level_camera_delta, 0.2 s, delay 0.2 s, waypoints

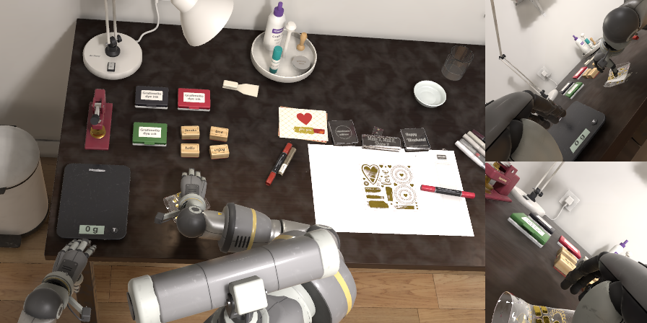R 48 1576 972, -2 92 40, 1 -40 92, 50, tips 12 10 104, 18 70 105, 3 74 105, -11 71 102, -23 72 92. L -173 1476 691, 10 93 36, -24 37 -90, 81, tips 13 10 103, 18 -89 104, 3 -89 105, -11 -90 102, -24 -88 86. Camera 2360, 10 82 56, 99 -12 0

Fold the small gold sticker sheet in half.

R497503498511488498495t501502501i500497500m500495500r500497500l500498500 L500500500
